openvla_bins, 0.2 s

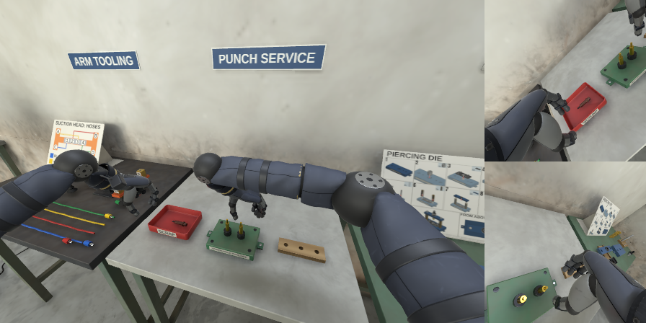R 10 162 560, 0 89 46, 91 -19 38, 51, tips 15 14 124, 21 79 125, 4 80 126, -13 79 122, -28 82 109. L -311 143 561, 0 89 46, -43 41 -80, 40, tips 15 -19 124, 24 -74 125, 6 -75 126, -10 -40 66, -21 -39 60. Base. Camera 548, 0 -89 -46

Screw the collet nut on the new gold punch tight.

150 128 109 129 101 114 134 128 128 128 128 128 128 128 128 128 128 128 128 128 128 128 128 128 128 128 128 128 105 128 128 128 128 128 128 128 128 128 128 128 128 128 128 128 128 128 128
